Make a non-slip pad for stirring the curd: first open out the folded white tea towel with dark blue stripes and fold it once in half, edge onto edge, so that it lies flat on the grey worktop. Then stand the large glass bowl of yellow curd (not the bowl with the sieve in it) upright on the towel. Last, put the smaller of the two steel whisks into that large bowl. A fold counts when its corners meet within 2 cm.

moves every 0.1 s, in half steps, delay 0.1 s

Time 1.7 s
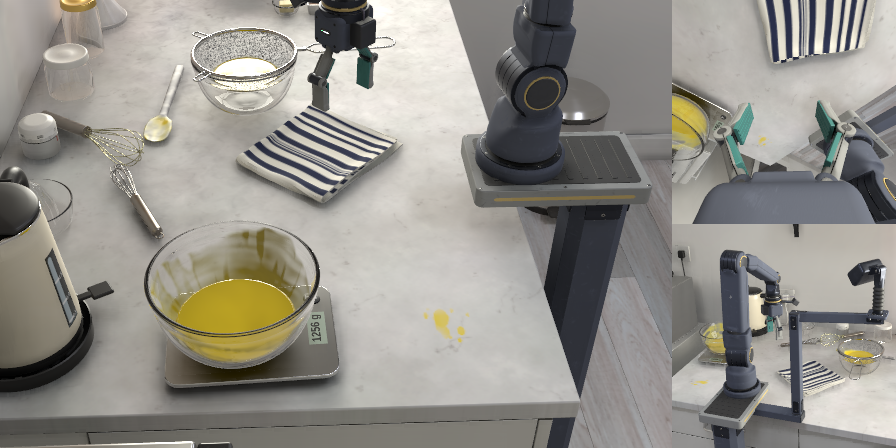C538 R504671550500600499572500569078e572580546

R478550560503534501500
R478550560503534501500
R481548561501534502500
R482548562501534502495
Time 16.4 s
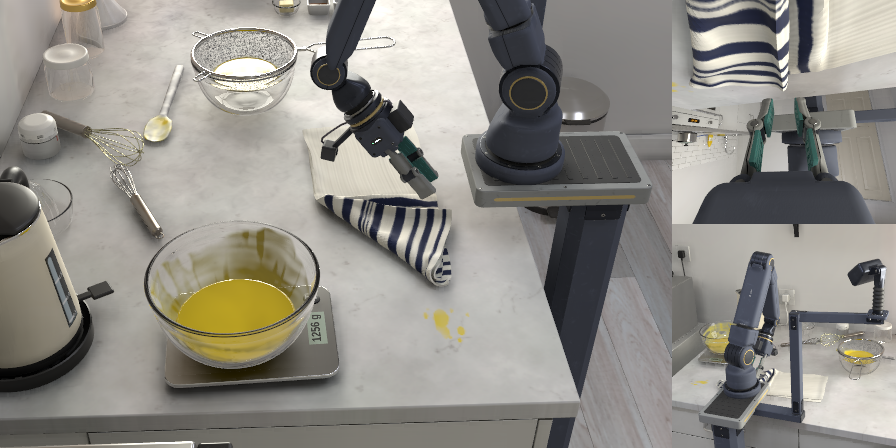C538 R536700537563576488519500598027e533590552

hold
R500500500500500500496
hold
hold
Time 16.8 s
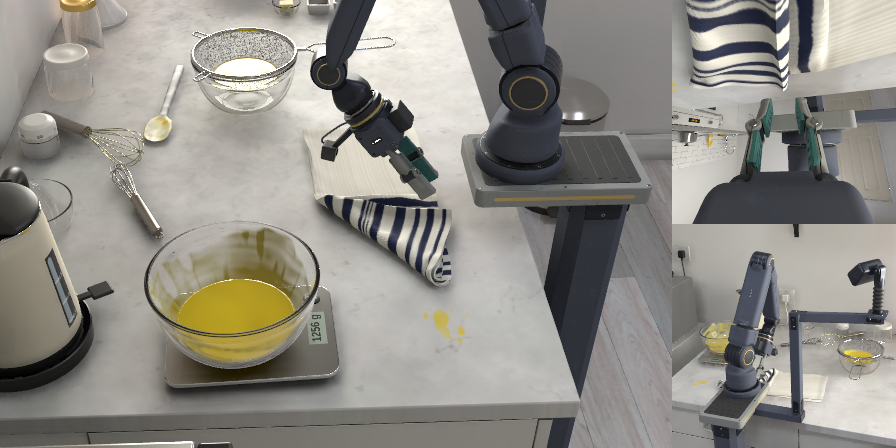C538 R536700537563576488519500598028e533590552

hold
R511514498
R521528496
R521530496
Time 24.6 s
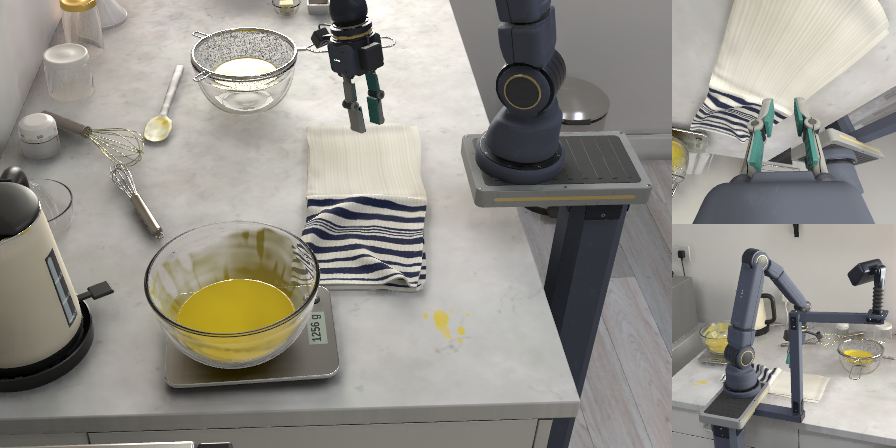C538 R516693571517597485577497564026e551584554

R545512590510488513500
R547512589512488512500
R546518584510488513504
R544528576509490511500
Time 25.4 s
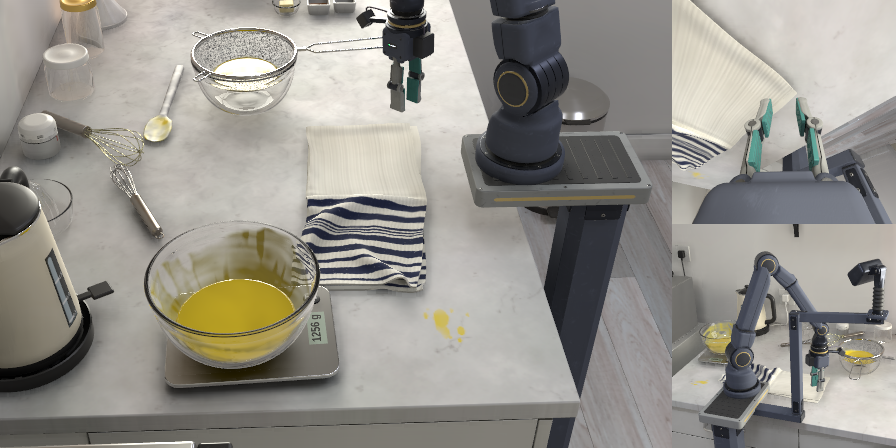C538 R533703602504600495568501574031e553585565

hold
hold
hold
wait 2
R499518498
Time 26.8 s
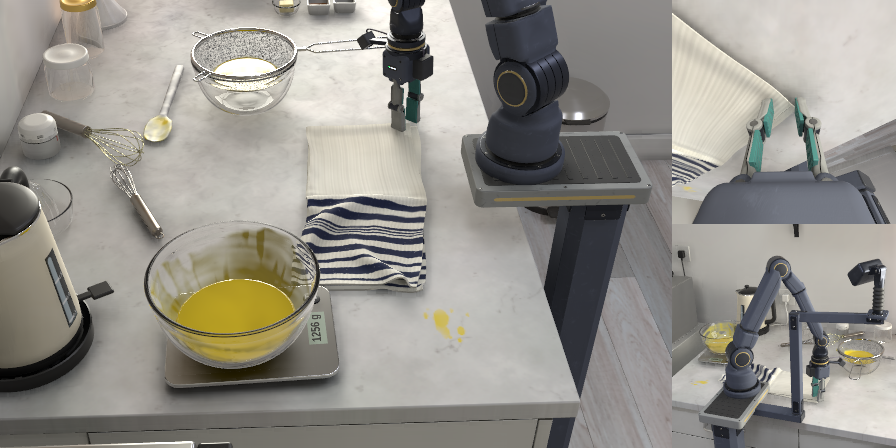C538 R533713602504600496568500574028e547590573

R500500500501500502472
hold
hold
hold
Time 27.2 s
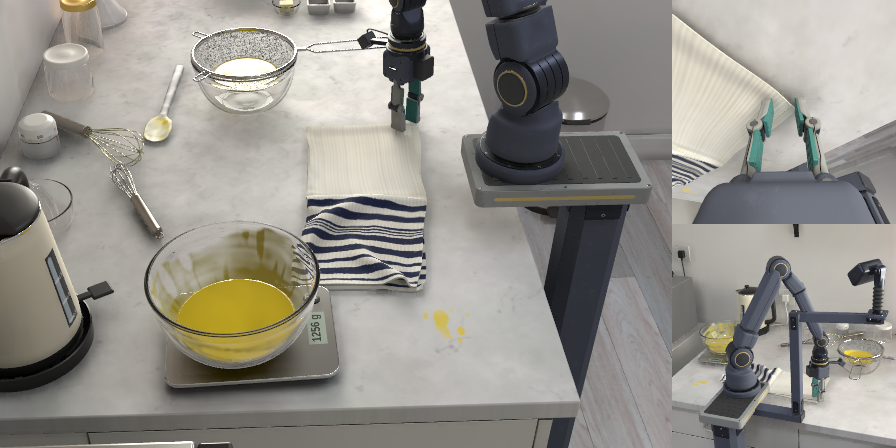C538 R533713602503600497568500574028e547590573

hold
hold
hold
hold
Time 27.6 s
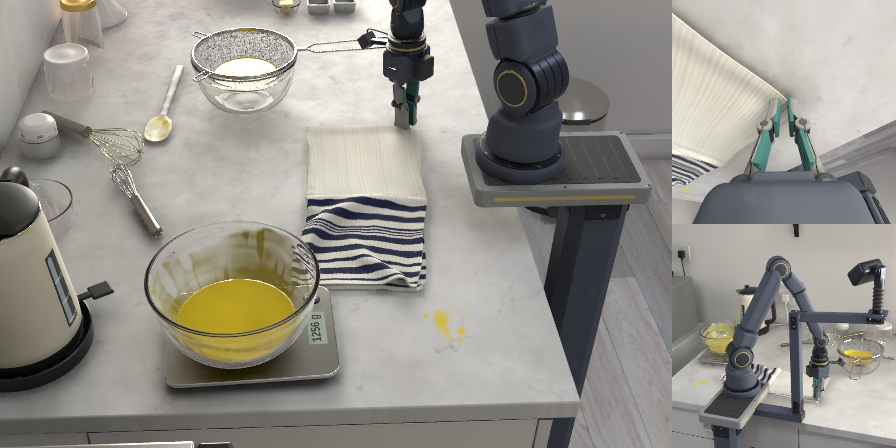C538 R533713602503600496568500574005e547590573

hold
hold
hold
hold
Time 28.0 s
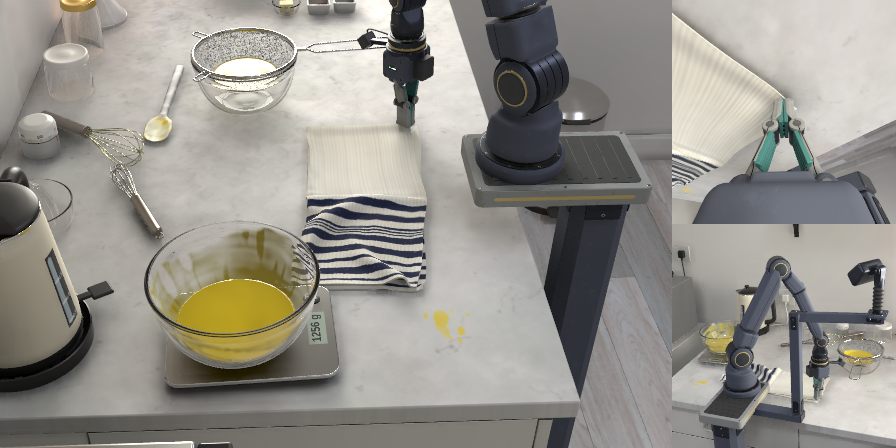C538 R533713602503600496568500574000e547590573

R500500500500500500528
hold
hold
hold
hold
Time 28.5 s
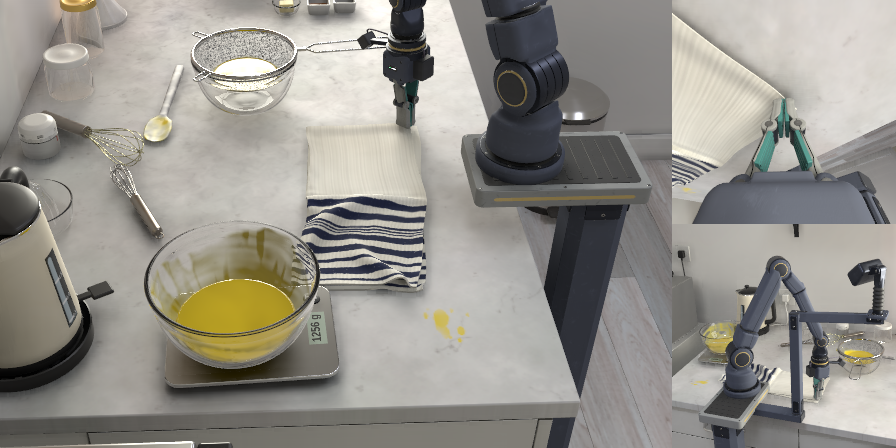C538 R533713602503600496568500574003e547590573

hold
hold
hold
R500502500
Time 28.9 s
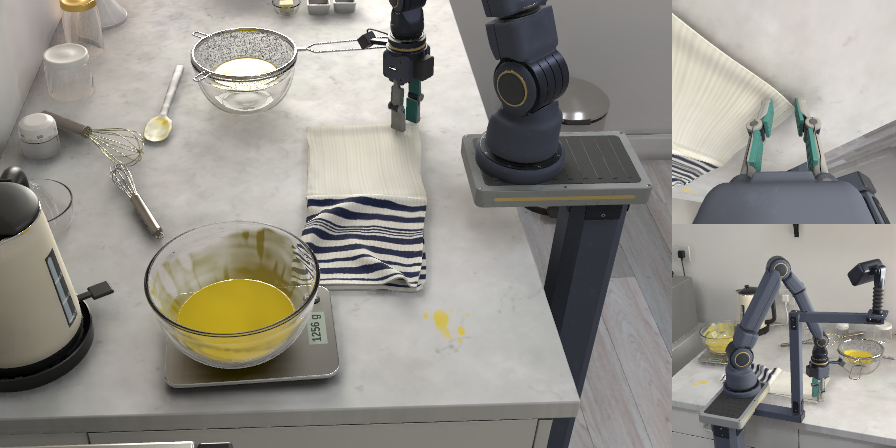C538 R533713602503600496568500574028e547590573

R500504500
R499504498
hold
R500502500
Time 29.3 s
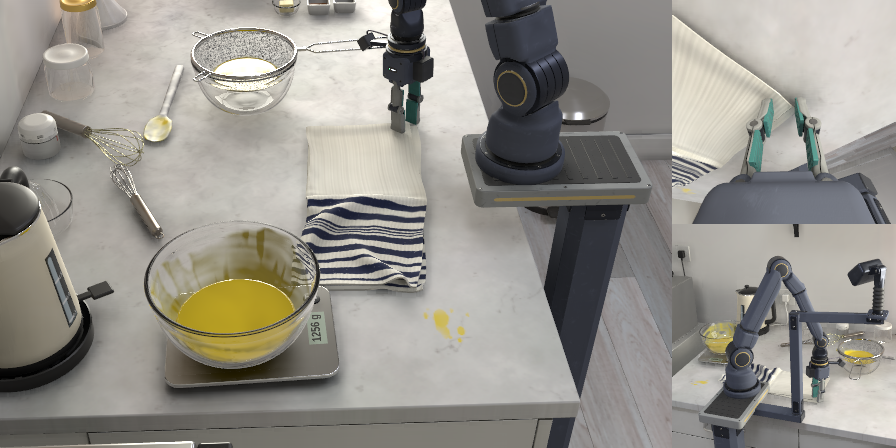C538 R533713602503600496568500574028e547590574

R500502500500500500472
R500500500
hold
hold
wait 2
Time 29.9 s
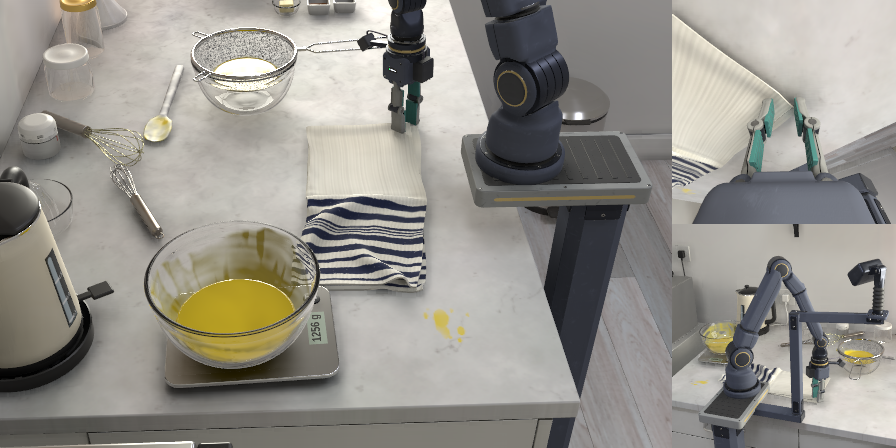C538 R533714602503600496568500574023e546590574

hold
hold
hold
hold
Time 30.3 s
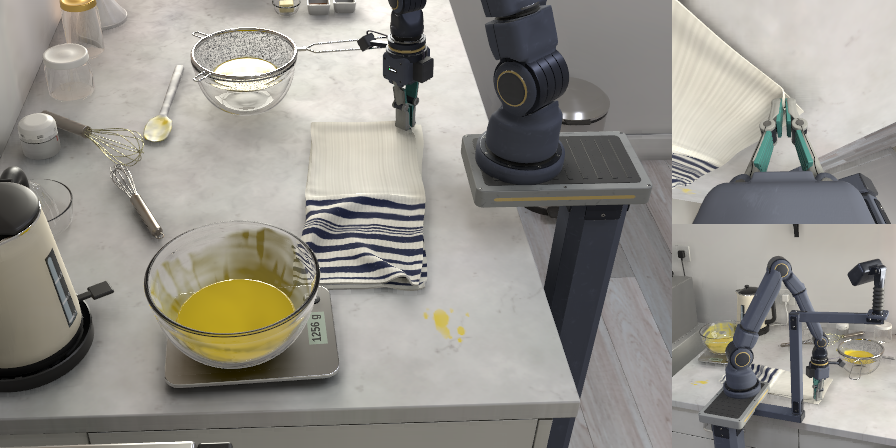C538 R533714602503600496568500574003e546590574

hold
hold
hold
hold
R493480492504492500500
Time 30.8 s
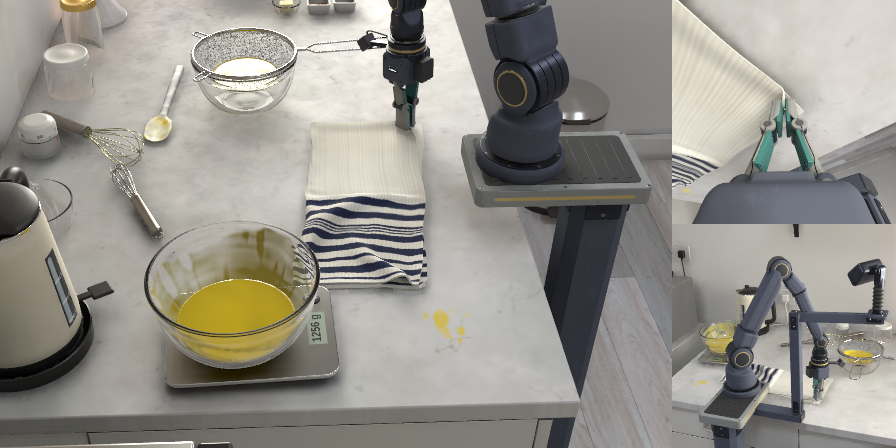C538 R533714602503600496568500574002e546590574

R486456485509484499500
R475438478512478497500
R464426475515474498500
R454424474518472499500
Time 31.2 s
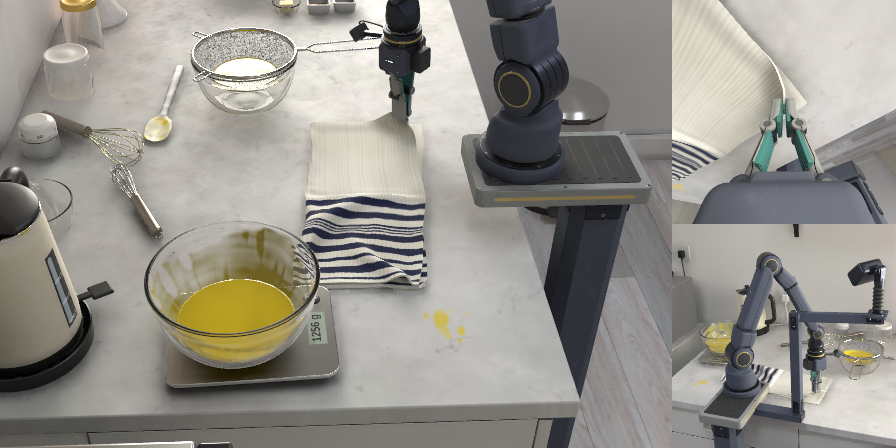C538 R530705599504600503560495580002e550585564

R445428475518470499500
R435436474515470498500
R429444475516470500500
R421454478518468499500
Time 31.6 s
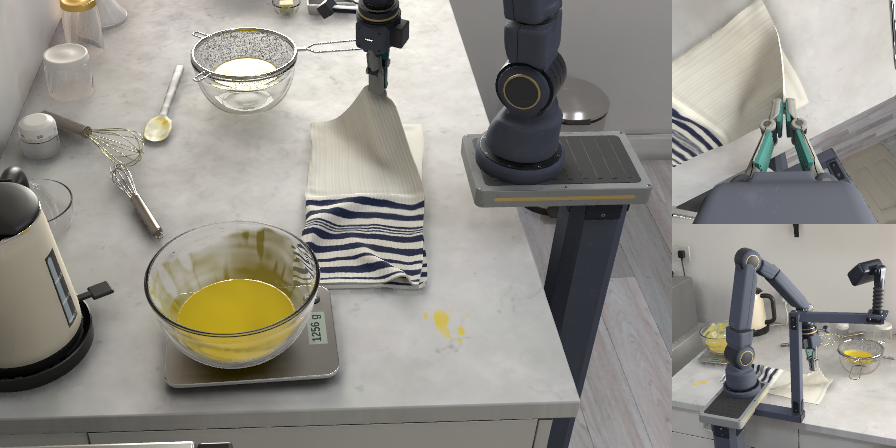C538 R518689593503599517541484590002e559581551

R415464479518468499500
R410474482516470500500
R407480486516470500500
R408494490516470495500
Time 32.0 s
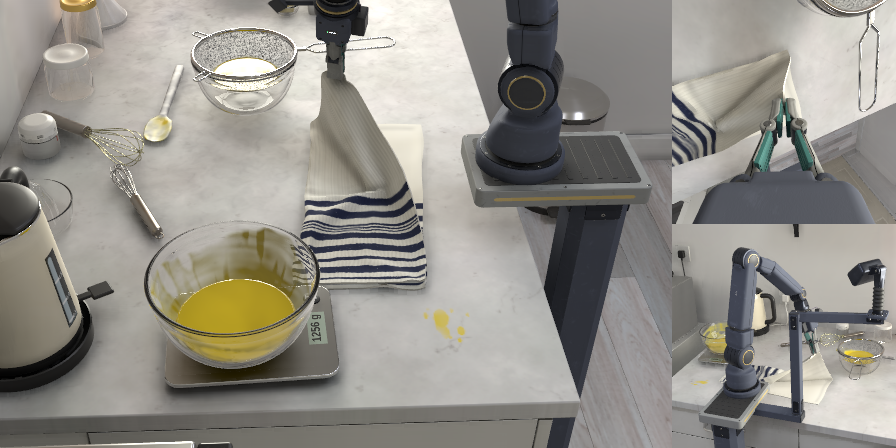C538 R500681589499595530519471594002e556582549

R408506495514470492500e429522515
R408518499514470489500
R412528502514470489500
R419538505513470487500
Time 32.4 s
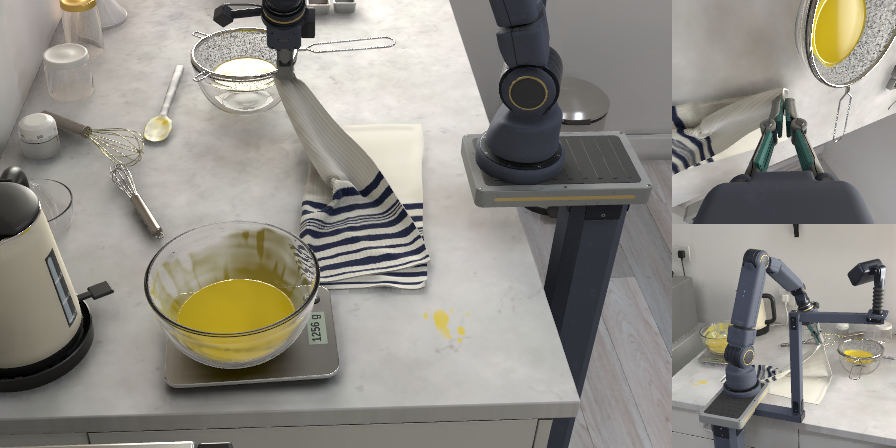C538 R479681587497592539496460592002e541587552

R424548509513470487500
R430556512514470489500
R438562514514472489500
R450560514513474490500
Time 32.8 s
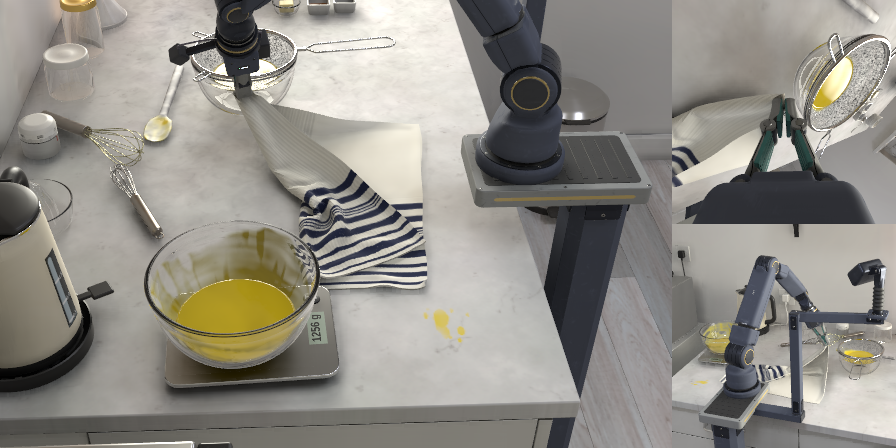C538 R462692589497588548472453584002e523597553

R464556515509478492500
R474550516508480493500
R481546514508482493500
R484542512508484493500
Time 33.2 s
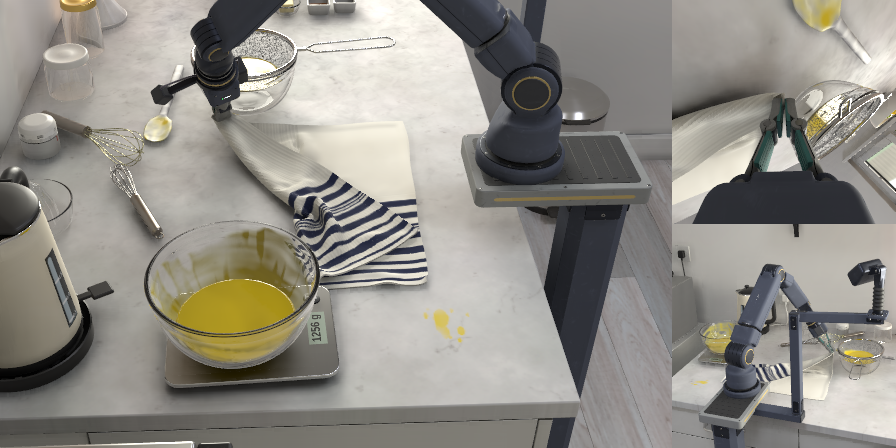C538 R453704592495584554455450574002e512607553

R488536512506486494500
R494522506
R498506501502498499500
R500500500
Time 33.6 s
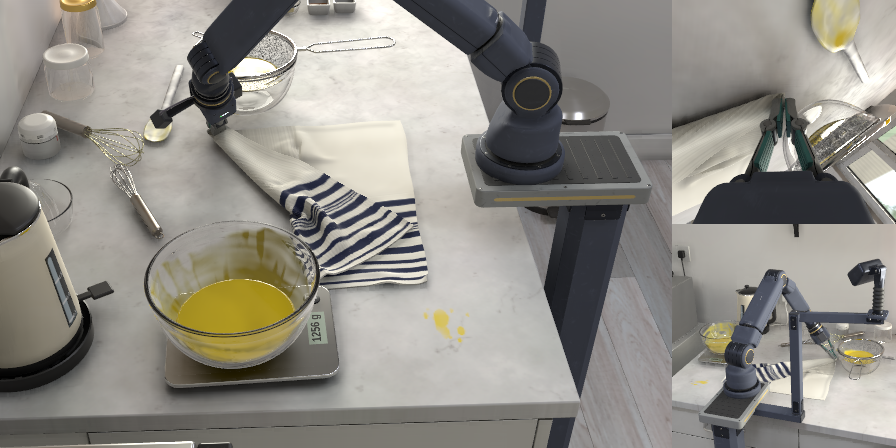C538 R450711594493582557446449567002e507613553

hold
hold
R500500500500500500525
hold
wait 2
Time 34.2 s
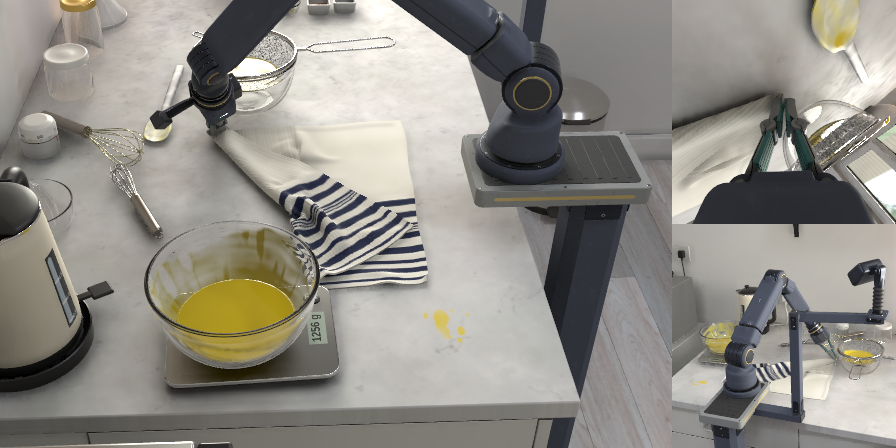C538 R450711594493582557446449567002e507613552

hold
hold
hold
hold
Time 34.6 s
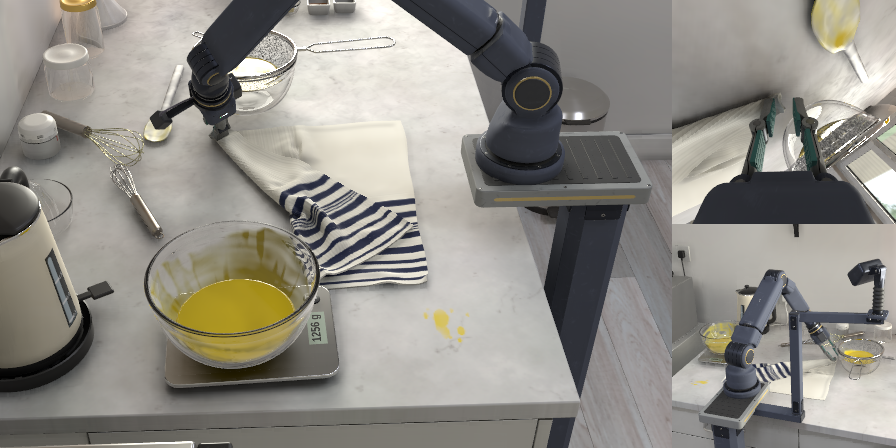C538 R450711594493582557446449567026e507613552

hold
hold
R502490492
R503468477
R510452459498496497500
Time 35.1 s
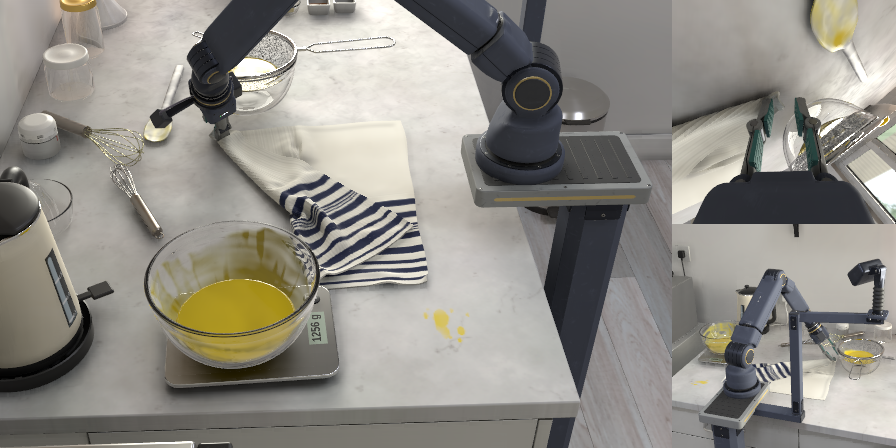C538 R451709593493582557446449567027e508612552

R528448441494492490500
R543454432491490485500
R556464426489486478500
R564470424487484475500
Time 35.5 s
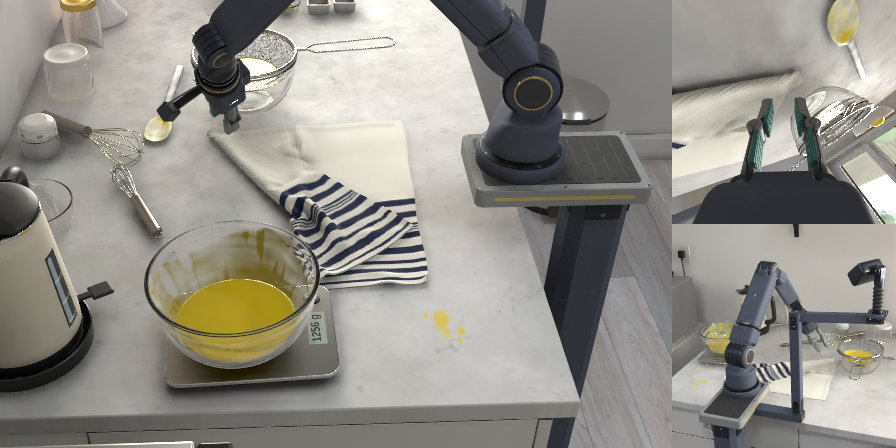C538 R458699579496585553438457565027e515603549

R567470425486482473500
R571472424486482473500
R574476425487484475500
R577486430489484478500
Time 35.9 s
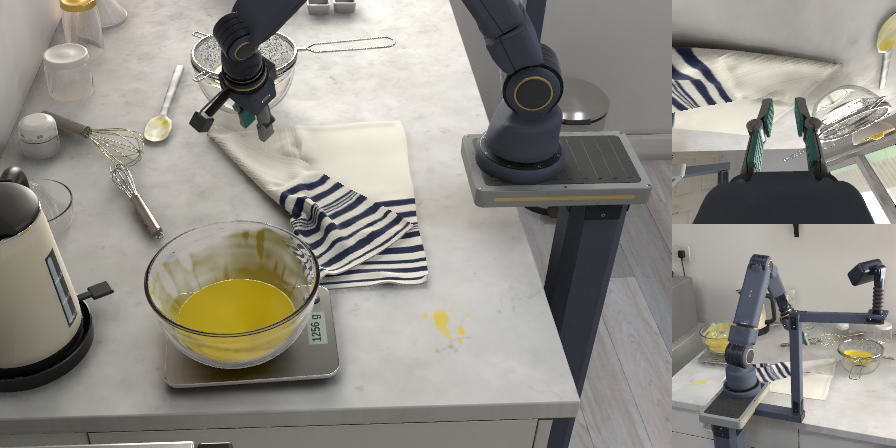C538 R473693563506589544423476559027e525595547

R581500437494486483500
R584510442499486487500
R588514444499486487500
R589514446499486487500
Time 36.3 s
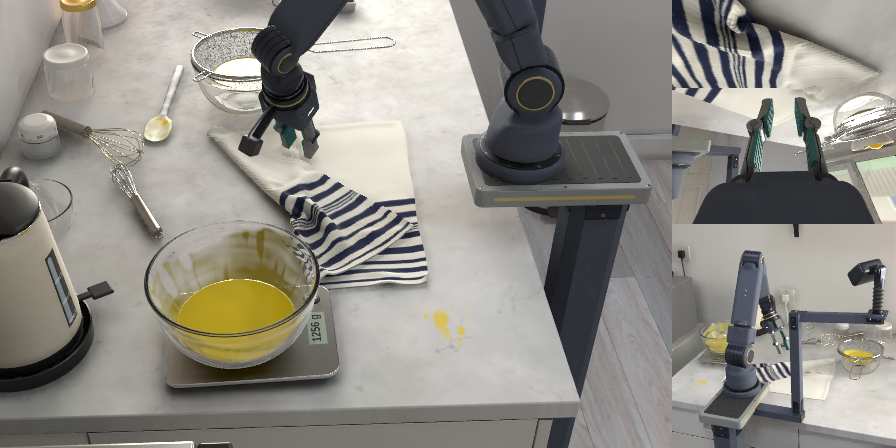C538 R491693549511590543414487550027e534590543

R590512448500486488500
R590512448500486488500
R589514446497486488500
R585522451497488488500
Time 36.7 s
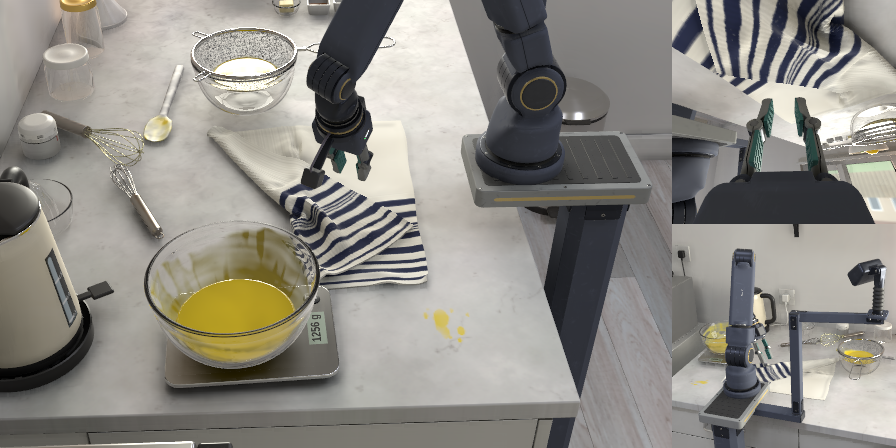C538 R510695537513589544408494540027e541587539

R581532460498492489500e493504485
R567536476500494493500e482508485
R547536493
R526528501
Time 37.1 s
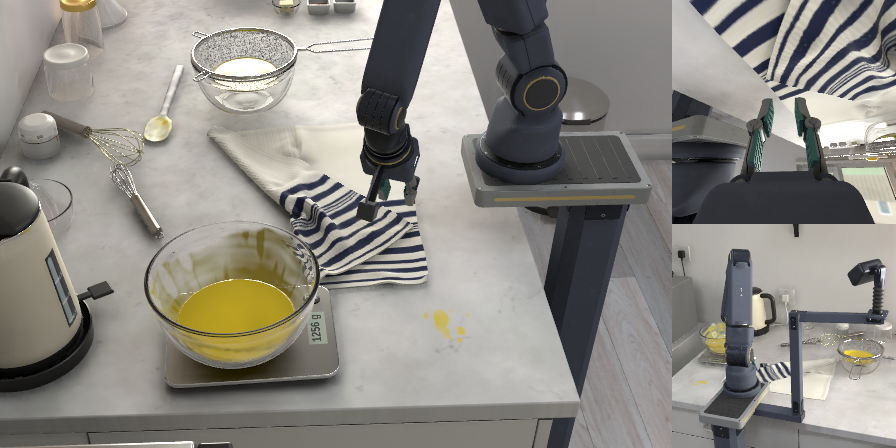C538 R526702530515588545406499533027e540587535

R510514501
hold
hold
hold
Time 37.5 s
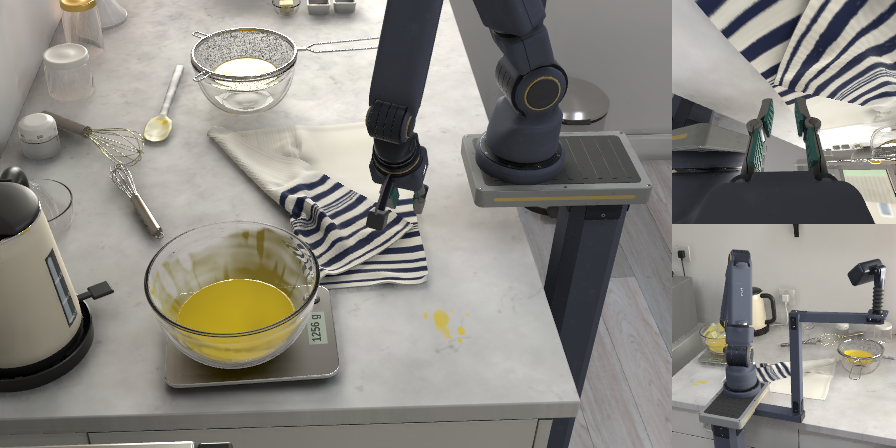C538 R528705531516588545406500534027e538588534

R505516504
R509532506
R506530506
R501520502
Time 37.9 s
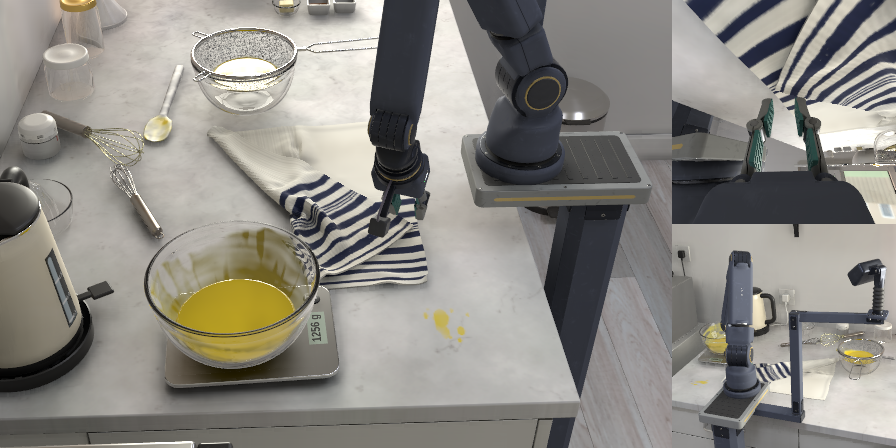C538 R529709532516588545406500534027e535590532

R499516503
R498514501
R500508500
hold
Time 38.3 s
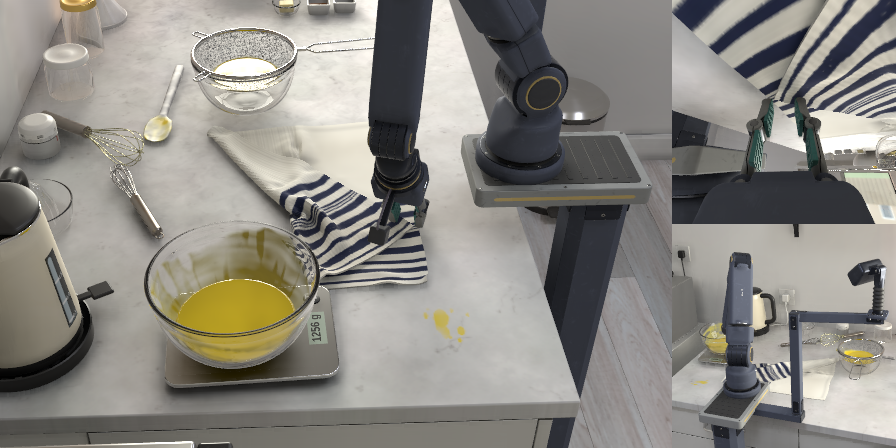C538 R529713532516588545406500534027e531592531

hold
R500500500500500500490
R500500500500500500490
R500500500500500500490
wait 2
R500500500500500500490
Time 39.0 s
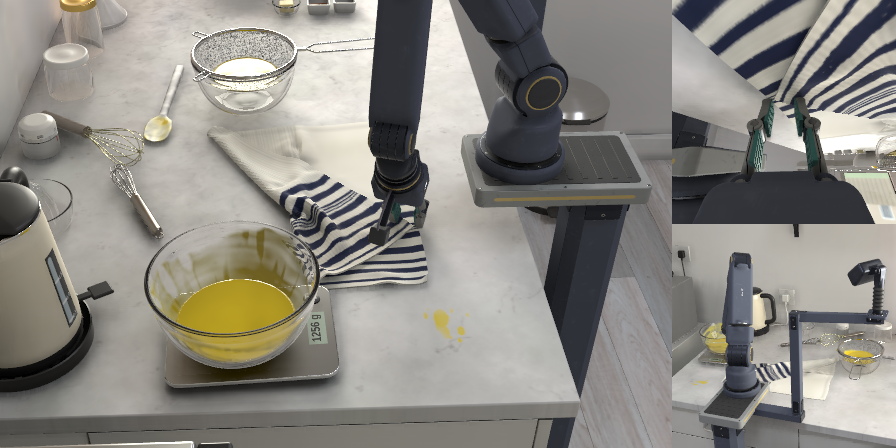C538 R529713532516588545406500534025e531593530

R500500500500500500491
R500500500500500500491
R500500500500500500491
R500500500500500500493
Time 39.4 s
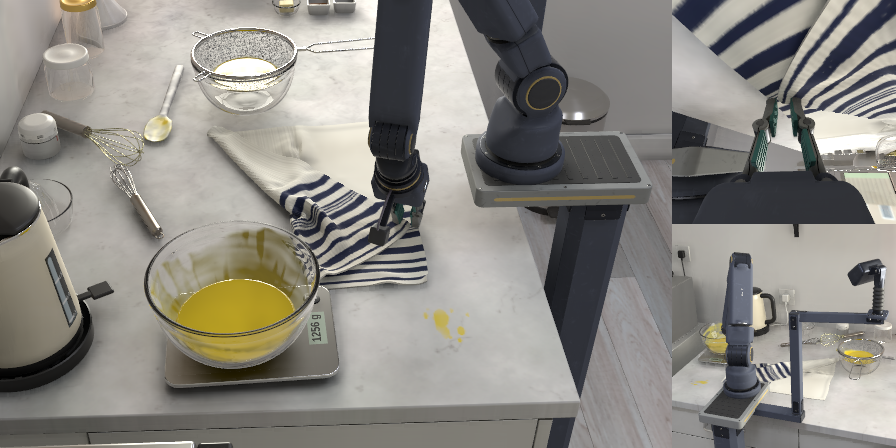C538 R529713532516588545406500534014e531593530

hold
R500500500500500500495
hold
hold
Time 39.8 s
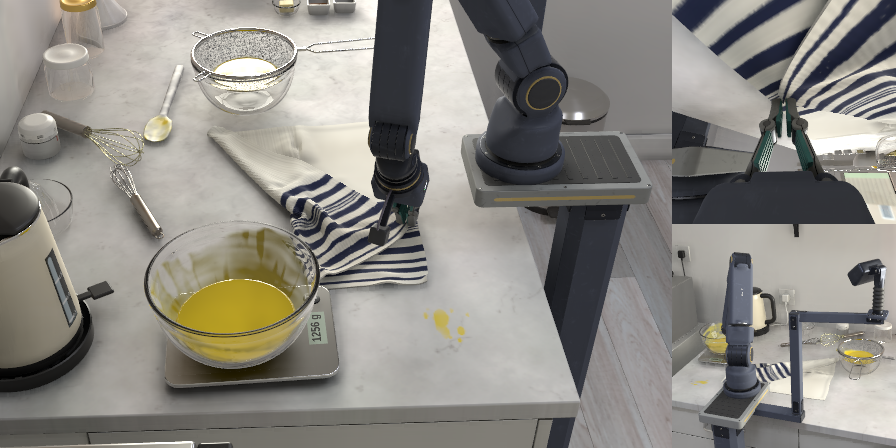C538 R529713532516588545406500534003e531593530

hold
hold
hold
hold
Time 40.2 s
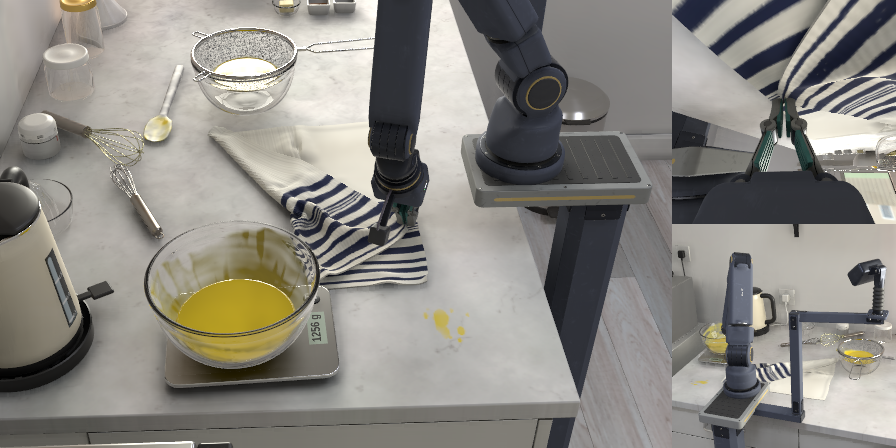C538 R529713532516588545406500534002e531593530

R495480503493494500500
R487460506485488498500
R476446507479484496500
R467438508476480496500
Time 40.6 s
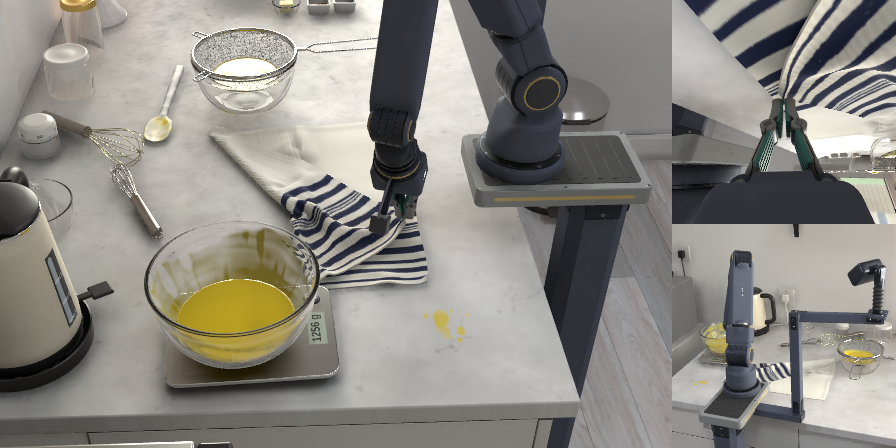C538 R528708533515590540404502530002e537589535

R456436505474476495500
R446438500474476495500
R436442494474478495500
R427448488472478496500
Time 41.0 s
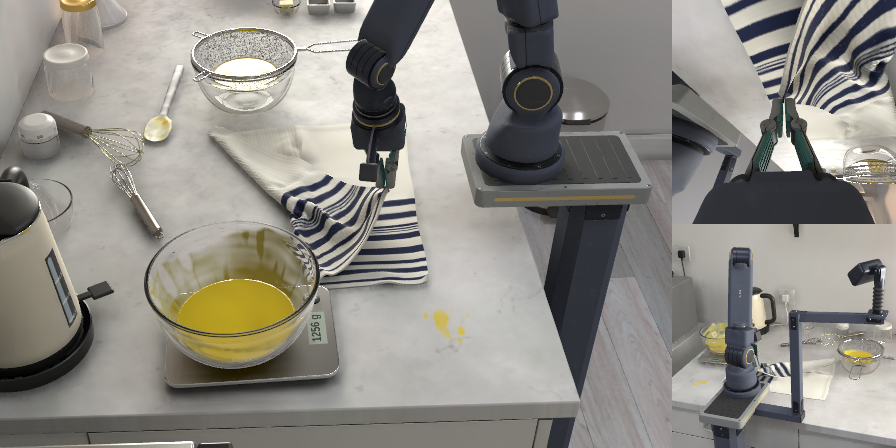C538 R519695533513596524401510513002e553582543

R421454482473476498500
R417460478473476498500
R413472476472478496500
R411482477473478498500
